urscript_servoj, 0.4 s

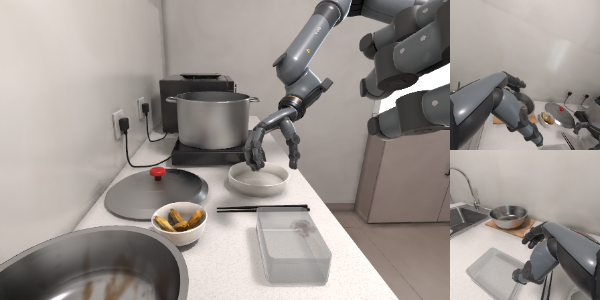R joints 109 70 -127 109 -133 1 -73, 546 -93 162, -3 58 -82, 99 14 7, 60, tips 17 8 123, 27 84 124, 6 85 124, -16 85 121. L joints 9 34 26 129 75 -76 44, 532 276 361, 21 -82 -53, -98 -13 -18, 96, tips 17 13 122, 29 -106 124, 6 -107 125, -18 -107 121. Torso joints 729. Camera 681 422 371, -5 -94 -33, -100 5 1
servoj([1.9003, 1.2196, -2.2185, 1.9049, -2.3154, 0.0222, -1.2710]) # right
rq_move(97) # right
set_thumb([0.017, 0.008, 0.123]) # right
set_index([0.027, 0.084, 0.124]) # right
set_middle([0.006, 0.085, 0.124]) # right
set_ring([-0.016, 0.085, 0.121]) # right
servoj([0.1541, 0.5884, 0.4569, 2.2476, 1.3019, -1.3312, 0.7686]) # left
rq_move(0) # left
set_thumb([0.017, 0.013, 0.122]) # left
set_index([0.029, -0.106, 0.124]) # left
set_middle([0.006, -0.107, 0.125]) # left
set_ring([-0.018, -0.107, 0.121]) # left
set_torso([0.729])

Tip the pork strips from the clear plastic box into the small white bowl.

servoj([1.9200, 1.2195, -2.2387, 1.9116, -2.3128, 0.0152, -1.2668]) # right
servoj([0.1534, 0.5888, 0.4575, 2.2492, 1.3013, -1.3315, 0.7693]) # left
